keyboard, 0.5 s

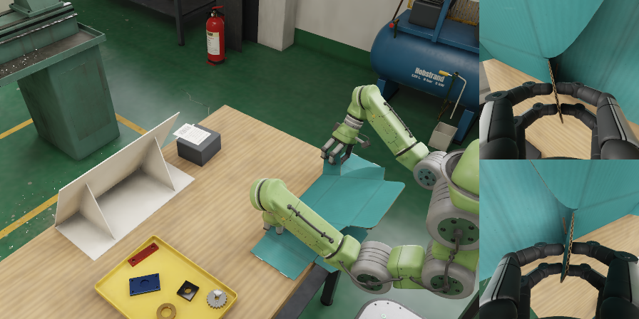R 317 983 1059, -38 87 -31, -66 -49 -57, 5, tips 18 0 123, 18 21 125, -18 15 125, -18 -2 130. L 130 973 811, 22 87 44, -43 49 -76, 1, tips 19 1 127, 18 -16 124, -18 -8 128, -18 8 129. Base. Camera 1018, 0 67 74, 100 0 0

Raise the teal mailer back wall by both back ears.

R> d10 r7 w2 k25 e10 l11 x5 L> a10 r11 s9 k6 q10 l26 x1
